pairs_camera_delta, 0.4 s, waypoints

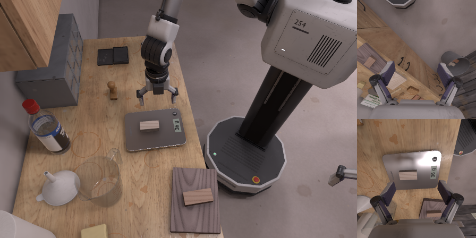R -72 -58 803, -6 58 81, 99 -8 13, 96. L 400 172 526, -5 57 82, 82 50 -29, 96. Camera 764, 5 -57 -82

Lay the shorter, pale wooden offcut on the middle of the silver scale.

R: position x=+5 y=-7 z=-3 rotation rx=+0.4 ry=+0.3 rz=-0.2 | L: position x=-1 y=+1 z=+0 rotation rx=-0.1 ry=+0.0 rz=+0.0
